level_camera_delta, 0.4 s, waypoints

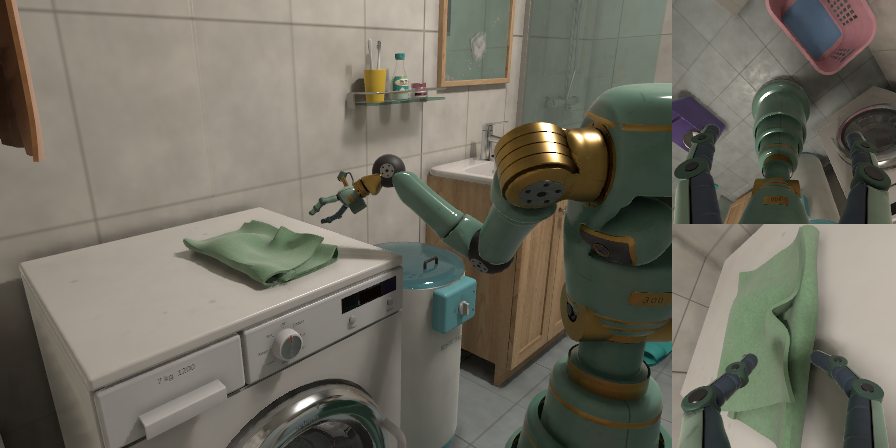R -44 278 937, -84 54 6, 44 60 67, 36, tips 0 -24 97, 0 23 97. L 415 182 324, 0 100 0, -100 0 7, 83, tips 0 50 96, 0 -49 97. Camera 1204, -1 30 95, 100 3 0

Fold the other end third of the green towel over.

R493518492505504496497t500502500i500499500 L500500500500500500500
